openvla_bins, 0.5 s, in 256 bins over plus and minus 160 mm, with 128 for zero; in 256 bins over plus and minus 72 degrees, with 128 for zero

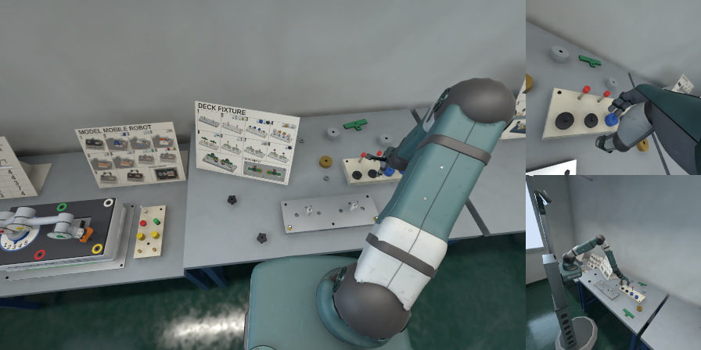R 463 -29 968, 0 52 85, 53 -72 44, 52, tips 15 14 125, 24 80 126, 6 81 126. Base. Head 2 58. Camera 948, 0 -53 -85

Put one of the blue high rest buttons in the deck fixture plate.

186 118 174 128 131 133 137 128 128 128 128 128 128 128 128 128 128 128 128 128 128
